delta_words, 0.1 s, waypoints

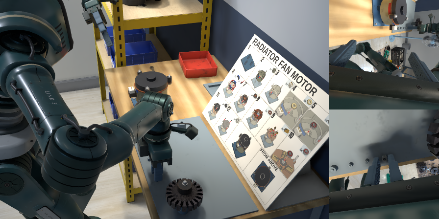R -15 676 680, 0 100 0, 27 0 -96, 18. L -202 532 1204, 40 59 -70, -5 -75 -66, 110. Base. Camera 711, 0 57 82, 100 -1 0

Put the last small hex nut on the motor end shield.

R down 5 near 1 B500499500
